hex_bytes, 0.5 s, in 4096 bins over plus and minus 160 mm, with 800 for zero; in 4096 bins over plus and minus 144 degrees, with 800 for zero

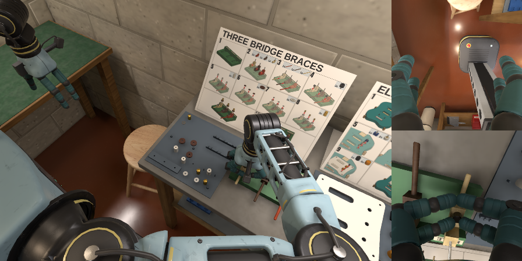R 162 664 332, 1 100 0, -96 1 28, 0, tips 19 -7 108, 19 7 108, -19 10 109, -19 -10 109. L -392 506 500, 0 100 0, 86 0 -52, 112, tips 19 66 131, 19 -66 131, -19 -66 131, -19 66 131. Base. Camera 1553, 2 81 59, 100 -2 0

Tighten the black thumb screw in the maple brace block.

7B48B8801803804AA9FFF8008117EE8007DD7EA8007DA7DE8008297DF800800800800800800000800800800800800800800800800800800800800800800
